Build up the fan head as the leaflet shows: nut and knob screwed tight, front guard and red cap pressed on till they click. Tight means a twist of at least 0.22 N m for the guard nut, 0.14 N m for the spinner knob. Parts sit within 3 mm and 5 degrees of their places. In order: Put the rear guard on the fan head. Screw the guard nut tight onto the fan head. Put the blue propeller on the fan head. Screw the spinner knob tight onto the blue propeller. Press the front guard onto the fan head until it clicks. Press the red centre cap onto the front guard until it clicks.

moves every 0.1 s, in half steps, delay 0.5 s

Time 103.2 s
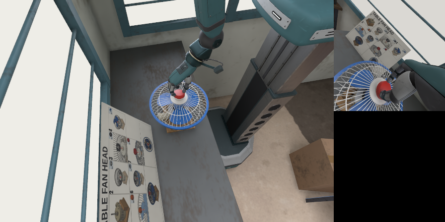C560 R504638352500600498408500462016t515524624i515566625m507544573e516498362

hold
R500522502
R500526502
hold
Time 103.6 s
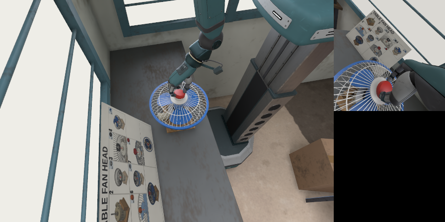C560 R504639352501600499408501462021t515520624i516568625m507544571e515500361

hold
R500516502t500507500i500495500
R500508502t500504500i500499500m500500501
R500502502t500501500i500504500m500500502
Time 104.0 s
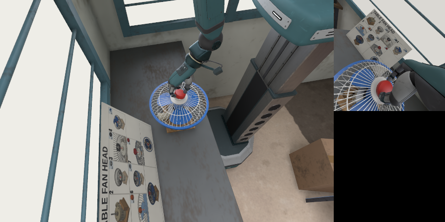C560 R504639352501600499408501462021t515520624i516568625m507544571e515500361

R500496502t500499500i500505500
R498492502i499505500m499500502
R498488500
R500488500m500500501
R500490500
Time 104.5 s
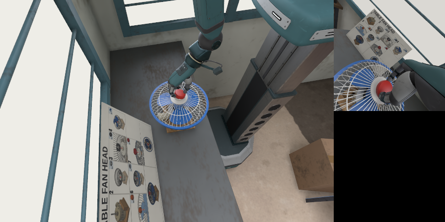C560 R504639352502600499408501462021t515521624i516569625m507544571e516499361

R500494500
hold
Ri500499500
hold
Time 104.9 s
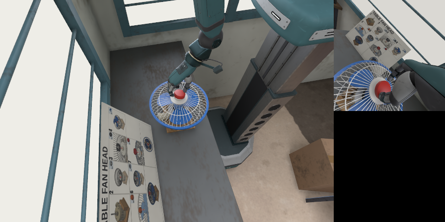C560 R504637352501600498407500462024t516520624i515574625m506543574e516497362

R498500502500502500500t499493500i500507500
R492502512500504500500t499488500i500512500
R485506524502504500500t500489500
R483510526502504500500
R485510522502504500500
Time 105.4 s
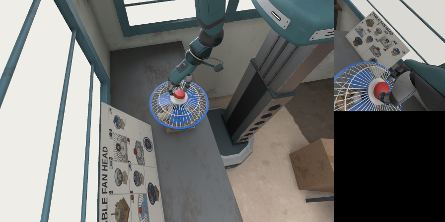C560 R504636352501600498407500462024t515520624i515574625m506543574e517496362

R492516514
R500522506
R500522502
R498516498
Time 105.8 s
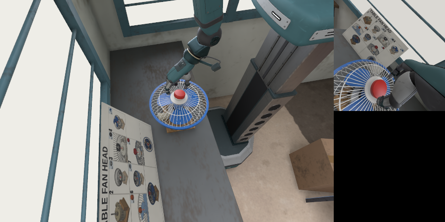C560 R501637356501600499406500465041t515508624i515585625m506544574e515497365

R496510494
R496504492
R496500492500498500500
R494500492
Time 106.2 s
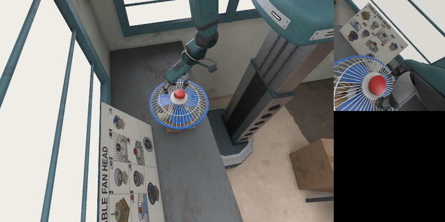C560 R500641357501600500406501466042t515507624i515586625m506544574e513501366

R494500492500498502500
R498500494
hold
hold
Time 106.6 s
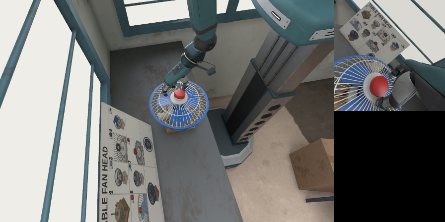C560 R500643356501600500406501465042t515507624i515586625m506544574e513502365

R500500500
hold
hold
R502498504
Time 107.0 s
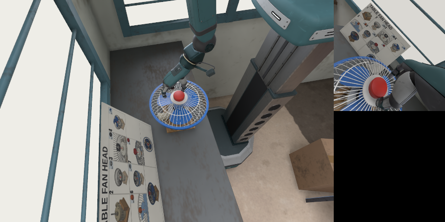C560 R499643355500600500407500464043t515507624i515586625m506544574e513503364

R504494510500502500500t500501501
R504486508
R504478502
R510476492500496500500
R518480480500492500500t500500499
R521488479500492498500
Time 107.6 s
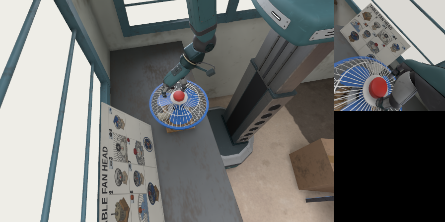C560 R499642355500600500407500464043t515507624i515586625m506544574e513502365

R518498482500494498500
R510500490500496500500t500499500
hold
R500500500
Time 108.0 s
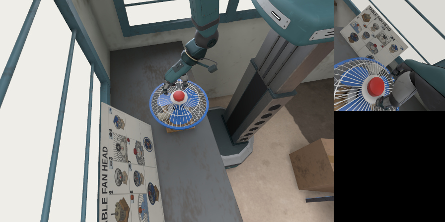C560 R501638355500600500407500463042t515508625i515586625m506544574e515497364

hold
Rt500506500i500493500
Rt500512500i500487500
R502502500t500512500i500487500
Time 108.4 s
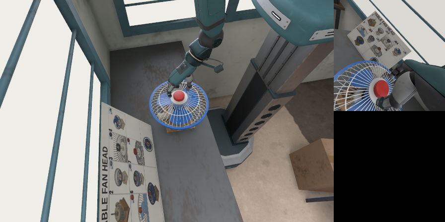C560 R504637352500600500409500459042t515507624i515586625m506544574e516497362

R502504500t500510500i500488500
R502508500t500509500i500489500
R500512500t500509500i500496500
R500514500t500509500i500495500
R500516500t501502499i501495499
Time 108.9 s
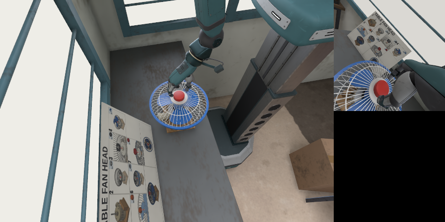C560 R504637352500600500409500460028t515517624i515575625m506544574e516497361

R502520502t501513496i502484496m500500498
R502522502t501508498i502490498m500500497
R502524502t501505499i501494499m500500497
Rt501505499
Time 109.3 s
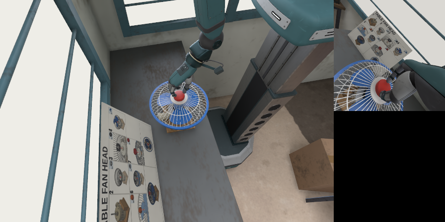C560 R504639352500600500409500459013t515526625i515565625m506544574e516499361

hold
hold
R504504502t500503499i500499500
R504484502t500494501i499511502m500500502
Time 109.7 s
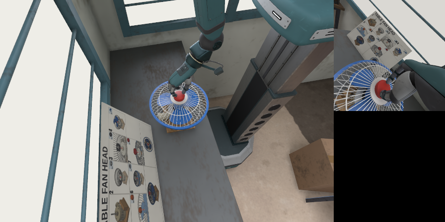C560 R504639352499600499408499460012t515525624i516562624m507544571e515500361

R502460502t499481501i499523501
R502440500t500478501i499526501m500500502
R502436500m500500502
R500442498
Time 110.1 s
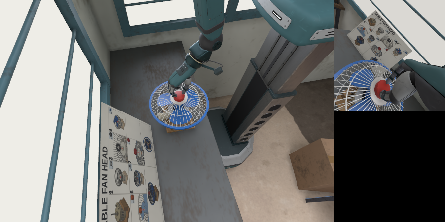C560 R504639352500600500409500460010t515527623i516562624m507544571e516499361

R500466498
hold
hold
hold
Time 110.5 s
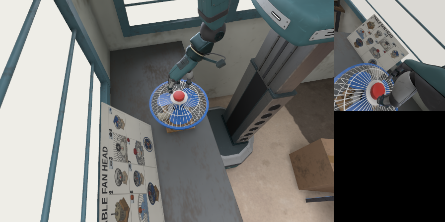C560 R504626352500600500409500459045t515506625i515588626m507543573e521487364

hold
hold
hold
hold
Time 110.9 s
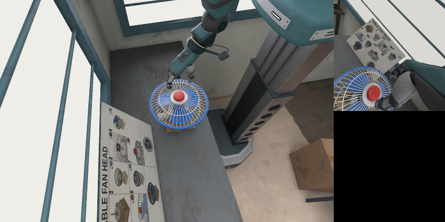C560 R504623352500600500409500459047t515504625i515589626m507543574e524483365

hold
hold
hold
hold
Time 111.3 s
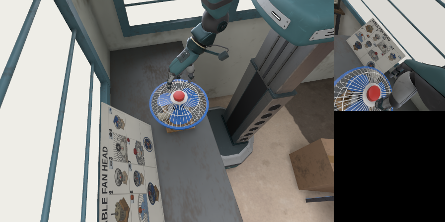C560 R504623352500600500409500459047t515504625i515589626m507543574e524483365

hold
hold
hold
hold
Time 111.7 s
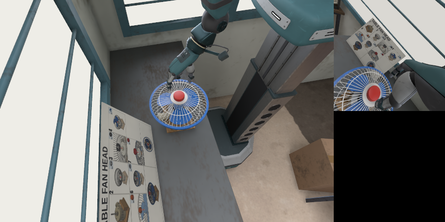C560 R504623352500600500409500459047t515504625i515589626m507543574e524483365

done
